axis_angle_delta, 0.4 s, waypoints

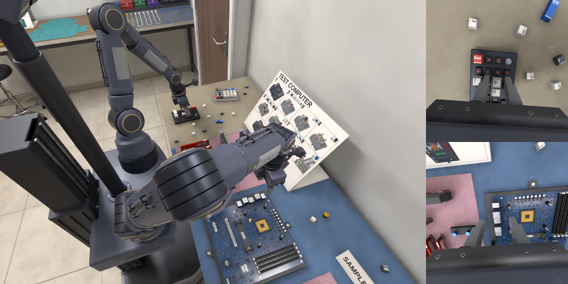R 461 -198 132, 0 0 -100, -2 -100 0, 47. L 329 366 40, 19 0 -98, -1 -100 0, 28. Base. Camera 189 -512 770, 20 64 -74, 95 -32 -2

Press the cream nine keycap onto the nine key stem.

right position: 0.0 0.0 0.0
left position: 0.3 -1.3 1.3; rotation: 0.33 -0.91 0.27 0.1
base: 0.0 0.0 0.0
